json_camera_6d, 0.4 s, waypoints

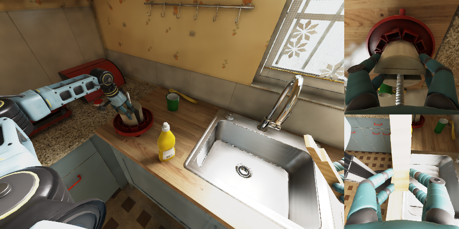R 331 135 266, -62 30 73, 49 -58 65, 25, tips 19 -21 130, 19 20 130, -19 20 130, -19 -21 130. L -244 -18 718, 15 58 80, -81 -40 44, 78, tips 20 43 132, 19 -51 132, -19 -35 132, -19 58 133. Base. Head 29 41. Camera 1498, 0 -75 -66
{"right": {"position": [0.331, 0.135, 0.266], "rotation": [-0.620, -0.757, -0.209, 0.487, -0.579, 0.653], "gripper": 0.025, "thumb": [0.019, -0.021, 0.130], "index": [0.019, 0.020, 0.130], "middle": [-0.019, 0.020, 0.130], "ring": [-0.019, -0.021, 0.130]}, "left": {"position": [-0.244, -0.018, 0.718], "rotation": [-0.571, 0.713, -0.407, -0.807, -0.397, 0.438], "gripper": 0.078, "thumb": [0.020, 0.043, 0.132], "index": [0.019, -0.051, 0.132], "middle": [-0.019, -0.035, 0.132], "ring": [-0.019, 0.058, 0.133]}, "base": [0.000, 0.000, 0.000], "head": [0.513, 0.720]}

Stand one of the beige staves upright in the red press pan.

{"right": {"position": [0.278, 0.128, 0.317], "rotation": [-0.616, -0.759, -0.210, 0.495, -0.581, 0.646], "gripper": 0.010, "thumb": [0.019, -0.001, 0.123], "index": [0.018, -0.015, 0.111], "middle": [-0.020, -0.014, 0.111], "ring": [-0.020, 0.015, 0.110]}, "left": {"position": [-0.245, -0.018, 0.719], "rotation": [-0.570, 0.713, -0.408, -0.807, -0.394, 0.440], "gripper": 0.112, "thumb": [0.019, 0.068, 0.131], "index": [0.019, -0.069, 0.131], "middle": [-0.019, -0.074, 0.128], "ring": [-0.019, 0.065, 0.132]}, "base": [0.000, 0.000, 0.000], "head": [0.513, 0.720]}
